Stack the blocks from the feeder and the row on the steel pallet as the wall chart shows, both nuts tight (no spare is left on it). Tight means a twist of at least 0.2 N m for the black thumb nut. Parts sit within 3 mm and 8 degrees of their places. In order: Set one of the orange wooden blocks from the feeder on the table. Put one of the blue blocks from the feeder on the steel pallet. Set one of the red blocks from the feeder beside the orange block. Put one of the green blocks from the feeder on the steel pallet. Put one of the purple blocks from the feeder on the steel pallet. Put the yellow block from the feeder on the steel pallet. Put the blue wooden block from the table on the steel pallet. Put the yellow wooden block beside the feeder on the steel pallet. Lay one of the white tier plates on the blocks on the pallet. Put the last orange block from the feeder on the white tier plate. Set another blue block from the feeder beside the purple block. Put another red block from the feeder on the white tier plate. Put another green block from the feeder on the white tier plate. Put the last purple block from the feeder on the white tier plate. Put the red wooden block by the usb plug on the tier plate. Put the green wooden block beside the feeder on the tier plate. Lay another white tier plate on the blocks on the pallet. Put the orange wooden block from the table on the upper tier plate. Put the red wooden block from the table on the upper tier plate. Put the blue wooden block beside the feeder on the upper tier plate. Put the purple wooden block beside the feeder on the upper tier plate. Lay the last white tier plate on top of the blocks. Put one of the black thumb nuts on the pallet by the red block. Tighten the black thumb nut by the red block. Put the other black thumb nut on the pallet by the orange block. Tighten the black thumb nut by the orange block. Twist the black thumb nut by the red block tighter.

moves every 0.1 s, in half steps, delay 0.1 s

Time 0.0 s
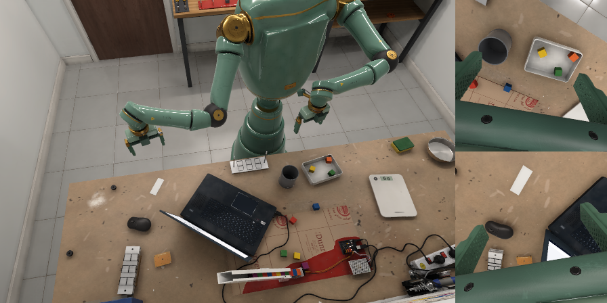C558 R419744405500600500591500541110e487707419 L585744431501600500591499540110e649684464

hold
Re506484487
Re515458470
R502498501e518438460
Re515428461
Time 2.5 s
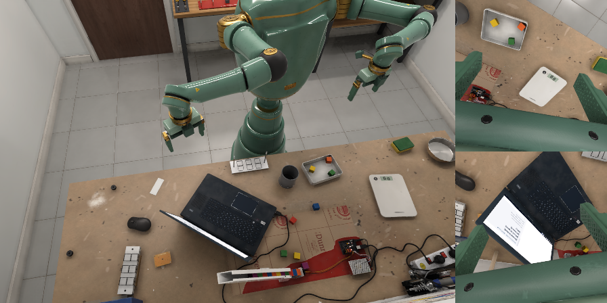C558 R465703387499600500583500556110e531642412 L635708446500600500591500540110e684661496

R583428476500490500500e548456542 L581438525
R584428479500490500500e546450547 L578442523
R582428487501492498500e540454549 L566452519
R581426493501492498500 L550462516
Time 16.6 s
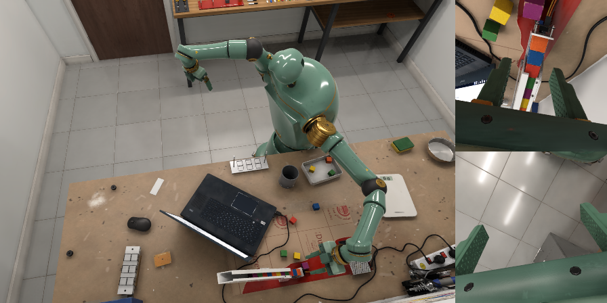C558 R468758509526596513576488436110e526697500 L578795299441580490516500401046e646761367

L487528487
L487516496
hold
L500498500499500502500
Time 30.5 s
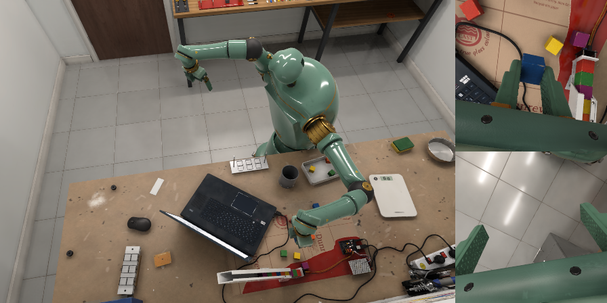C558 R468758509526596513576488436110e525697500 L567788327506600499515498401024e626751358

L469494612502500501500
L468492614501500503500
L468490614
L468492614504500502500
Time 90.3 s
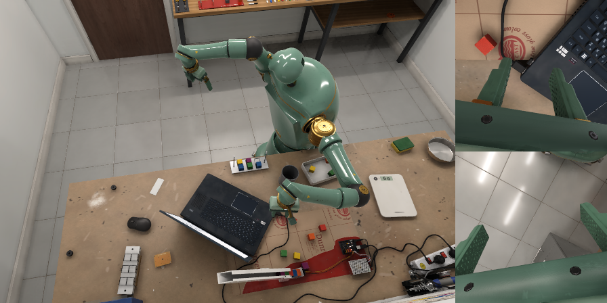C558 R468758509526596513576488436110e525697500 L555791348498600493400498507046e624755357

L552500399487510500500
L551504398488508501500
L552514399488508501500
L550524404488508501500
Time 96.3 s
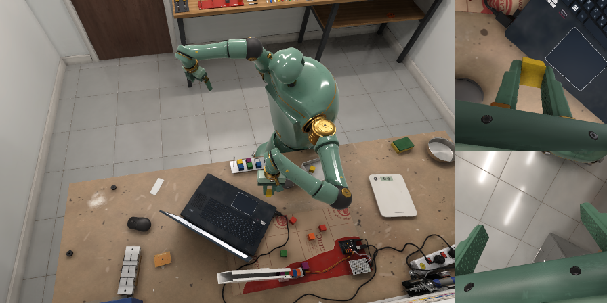C558 R468758509526596513576488436110e526697500 L542790377499598478400499500024e604754355

L469512607503492499500e405476516
L479514610503492499500
L488518610502492501500
L498520608502494501500
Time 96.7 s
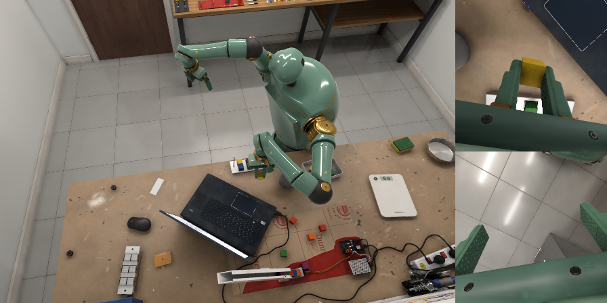C558 R468758509526596513576488436110e526697500 L535792399501598478400500494024e583747358

L508522606502494501500
L512532606502492501500
L511544599501492498500
L510556574503494499500e431532544
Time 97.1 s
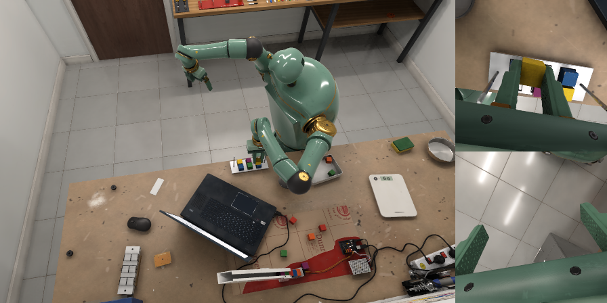C558 R468758509526596513576488436110e526697500 L535797421501597477401498489024e564743368

L509564545503496499500e456552525
L506558519e479552510
L504542506
L501522503
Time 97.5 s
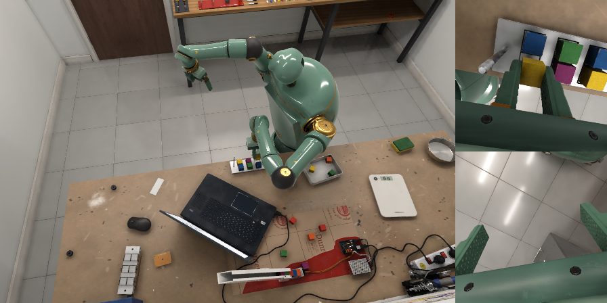C558 R468758509526596513576488436110e526697500 L537810432503597478401500486024e553751374

hold
hold
hold
L504506500500498500500
L505512498
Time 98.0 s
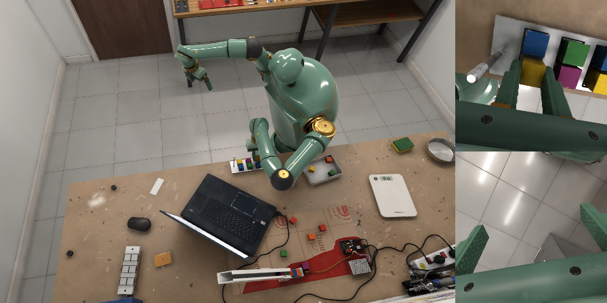C558 R468758509526596513576488436110e526697500 L537812432503598478401500486024e553754374

L504512500
L502508501
L502508501
L502508501
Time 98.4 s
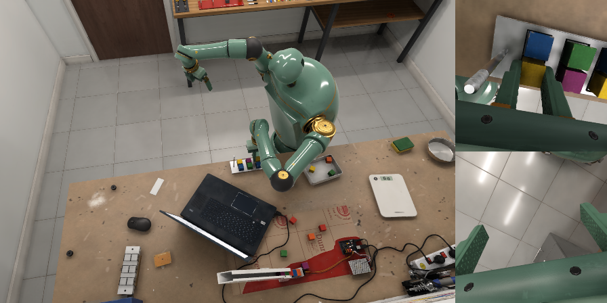C558 R468758509526596513576488436110e526697500 L537815432503598478401500485024e553756374

hold
hold
L502504501500500500515
L502504501500500500507
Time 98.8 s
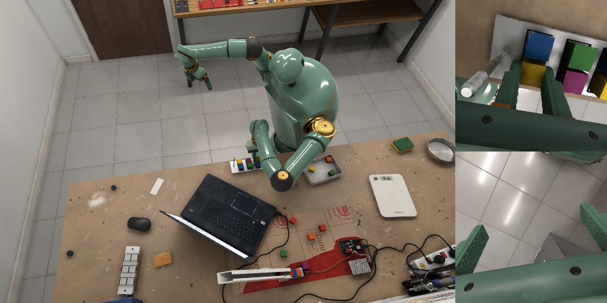C558 R468758509526596513576488436110e526697500 L537815432503598478401500485025e553756374

hold
L500498500
L500494500
L500476500
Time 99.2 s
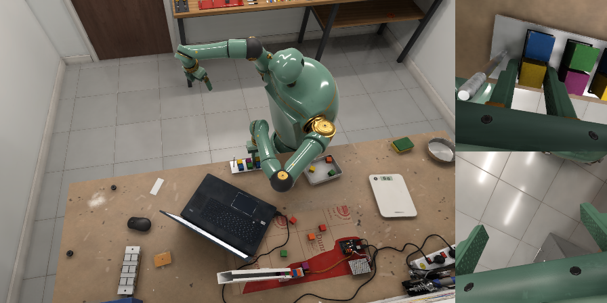C558 R468758509526596513576488436110e526697500 L537816432503598478401500485031e553757374

L503452499
L500424500
L500406500e513426502
L501400498500500500500
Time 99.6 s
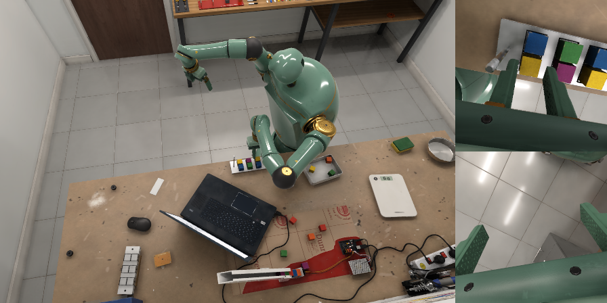C558 R468758509526596513576488436110e526697500 L537804432503598478401499485031e554748374

L504408491502500501500
L508424466506500501500
L511436436511500501500
L511454414513500502500
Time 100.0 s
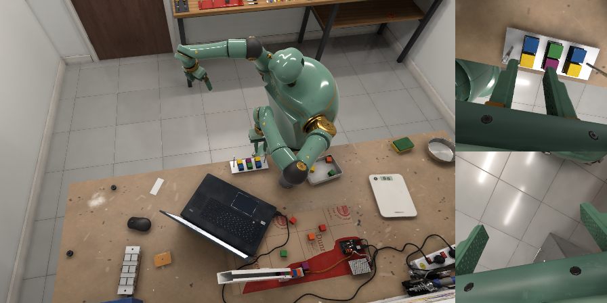C558 R468758509526596512576488436110e525697500 L538786427502598482401499485031e562734371

L513464402513500502500
L513476397513500500500
L513486397513500502500
L513500402511500501500
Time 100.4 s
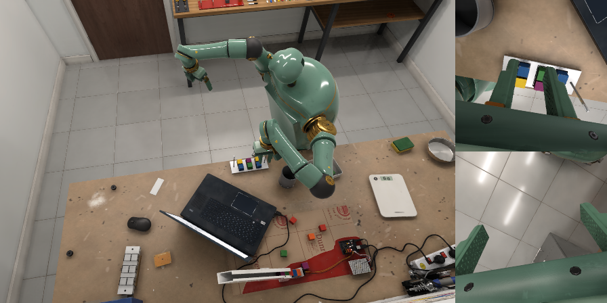C558 R468758509526596512576488436110e525697500 L541779406500600493401499485031e585739359

L512512412509500500500
L508528435506500501500
L503538462504498502500
L501528485502498501500
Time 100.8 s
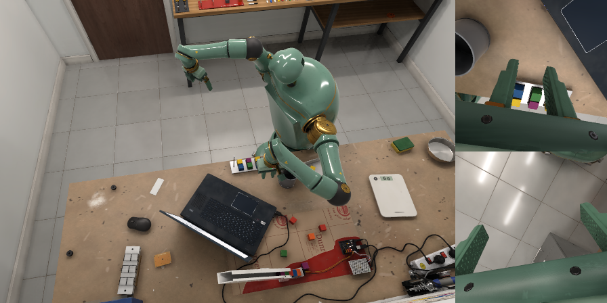C558 R468758509526596513576488436110e525697500 L543783391499600500401499485031e602747356

L502510496
hold
hold
hold
R496500513503504499500
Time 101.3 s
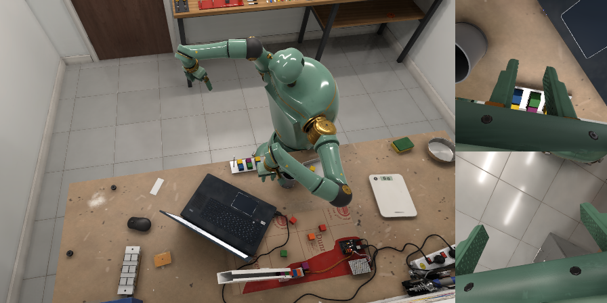C558 R468758509526596513576488436110e526697500 L543785389499600500401499484031e604750355

R484502541510514498500
R471506582521528497500
R462512626536542495500
R461512664548554493500e413538531
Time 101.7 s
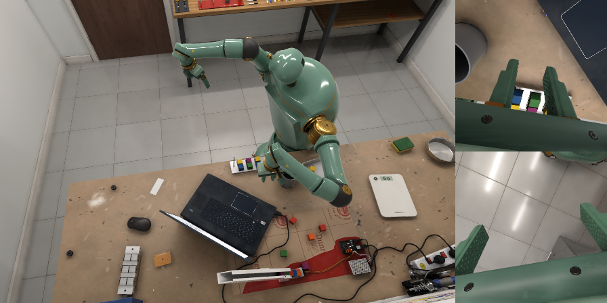C558 R465759518528594517568493427110e520699501 L543785389499600500401499484031e604750355

R472506696562564493500e402550541
R491494712576568491500e400568540
R510476715589566491500e402582541 Le496506500
R526454696596560487500
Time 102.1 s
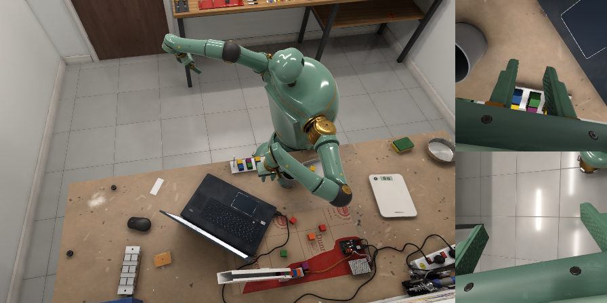C558 R458760556546580538531526408110e500709509 L543785389499600500401499484031e604750355

R535436664596552487500
R535428627589542486500
R529430590578532487500
R519442556559522489500
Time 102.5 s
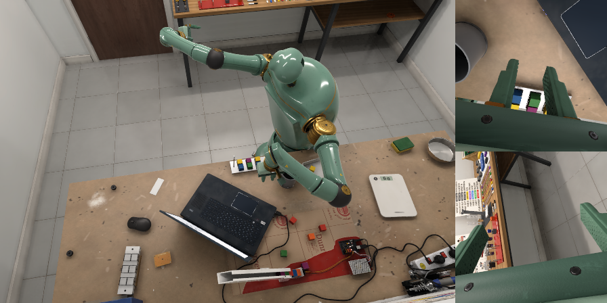C558 R464749591571542556503578437110e484726519 L543785389499600500401499484031e604750355

R511464528536510491500
R506484510515502496500
R504494502505500498500
hold
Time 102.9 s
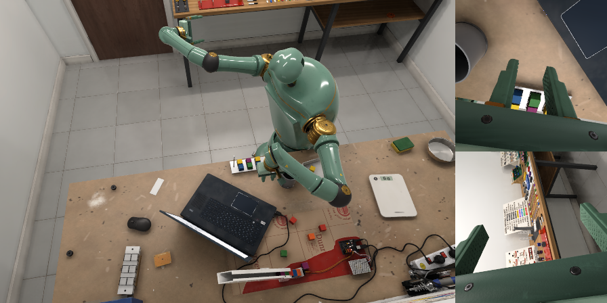C558 R467741599579521558503593462110e480734523 L543785389499600500401499484031e604750355

hold
hold
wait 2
R504498502
hold
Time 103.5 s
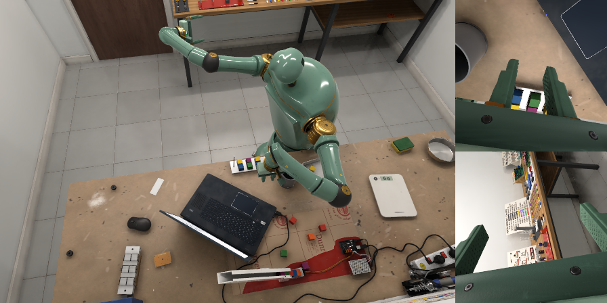C558 R467740599579521558503593463110e480734522 L543785389499600500401499484031e604750355

hold
hold
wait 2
R503498499496500498500
R505494498492500494500
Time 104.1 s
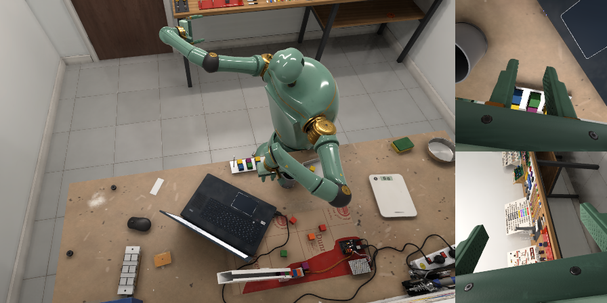C558 R467740599579521558503593463110e480734522 L543785389499600500401499484031e604750355

R510492498488500492500
R513492497486500488500e503500495
R514490494480498486500e500506491
R515486492478498482500e499504493
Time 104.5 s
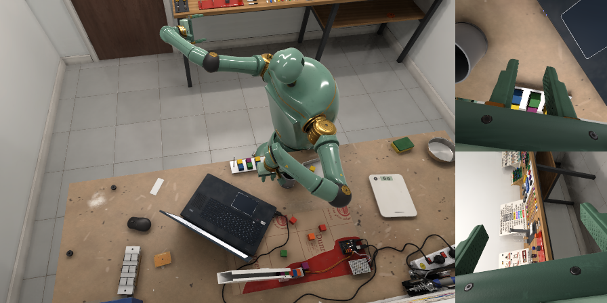C558 R469739598580520556510588454110e480733522 L543785389499600500401499484031e604750355

R518484491472498480500e504496491
R522482491469498478500e502498492
R523482489465500476500e502502492
R524480487463500475500e502502492
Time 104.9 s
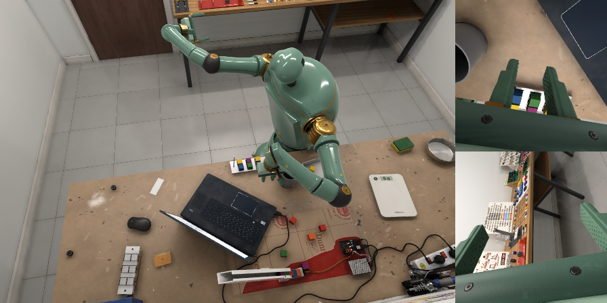C558 R473735596582520553524574437110e481733520 L543785389499600500401499484031e604750355

R527480486457498474500e504500488
R532478485453498472500e507494486
R533478483451498473500e508496484
R534476481447498472500e504500487
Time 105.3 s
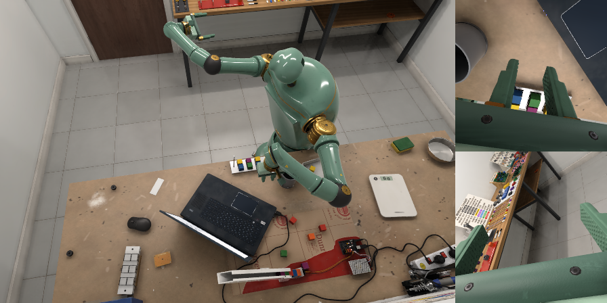C558 R479731593585519548536544418110e482733517 L543785389499600500401499484031e604750355

R535476479443498472500e504502487
R536476478442496473500e505500485
R537478476439496474500e510498480
R540480473435496474500e510498480
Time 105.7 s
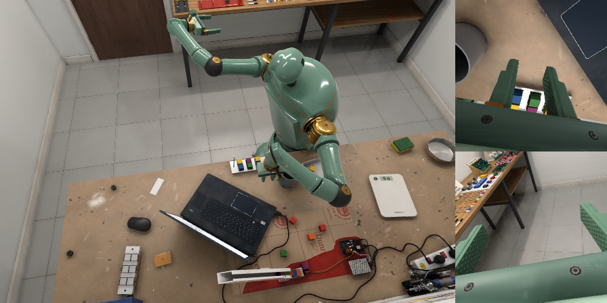C558 R486726588588521542543499410110e484733514 L543785389499600500401499484031e604750355

R540480473431494477500e509498482
R540480473432494480500e508500484
R541482471429492481500e509500482
R541484471428490482500e509500482
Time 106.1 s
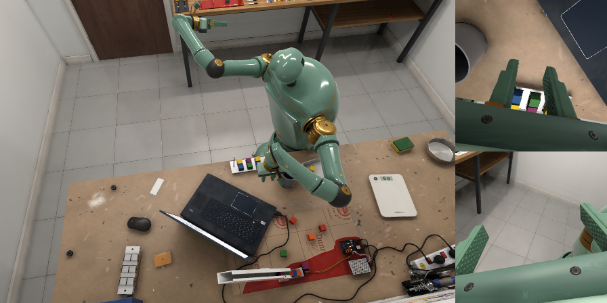C558 R494722583590525535543450425110e486732510 L543785389499600500401499484031e604750355

R541486471427488484500e508500484
R541488471429488485500e512498481
R540490469428486487500e512498481
R537492469429484490500e511498483
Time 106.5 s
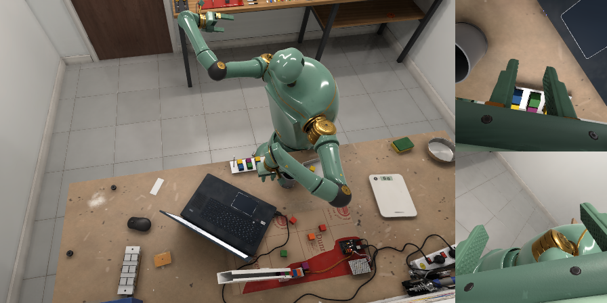C558 R503719576591531528540415465110e488732506 L543785389499600500401499484031e604750355

R537494469430484492500e507504486
R538494472431482495500e509498487
R536496473433480496500e510500485
R536498473435480497500e511502483
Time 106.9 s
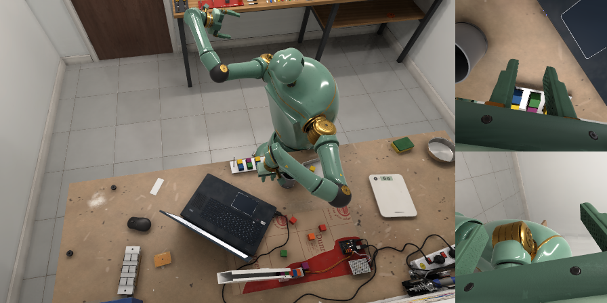C558 R511718570589539522536408517110e490732502 L543785389499600500401499484031e604751355

R532500476441478498500e510502485
R529502477445478499500e510502485
R527504478446478500500e510496489
R526504479448480501500e510496489
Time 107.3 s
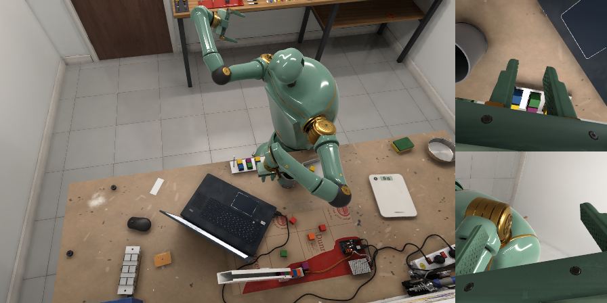C558 R517719565587546518528425559110e492732499 L543785389499600500401499484031e604751355

R525504481452480503500e506500492
R521504484458480504500e506500492
R519504485462480504500e506500492
R518504487466482501500e505500494
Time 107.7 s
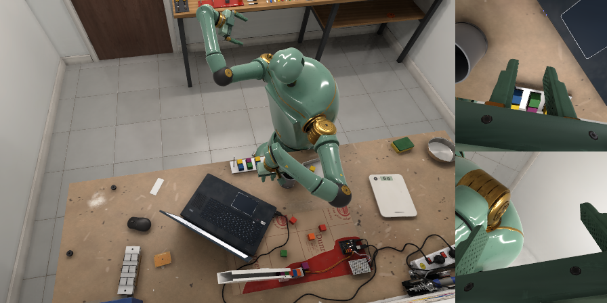C558 R522720561583553514518450584110e494731496 L543785389499600500401499484031e604750355

R517504488470484501500e505500494
R513502491477486502500e505500494
R511502492481490502500e504498497
R507502495484492501500e502502496
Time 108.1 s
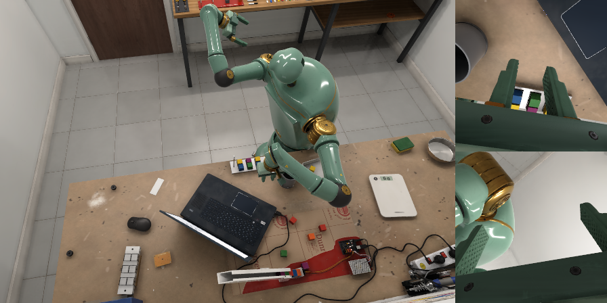C558 R525721558581557513508468594110e496731495 L543785389499600500401499484031e604750355

R506502496488494501500e502502496
R504500497495496502500
hold
hold
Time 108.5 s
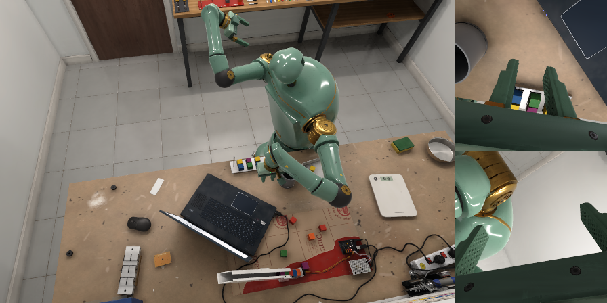C558 R526721557580558512504475597110e496731494 L543785389499600500401499484031e604750355

R501500503
hold
hold
R502498501500502500500
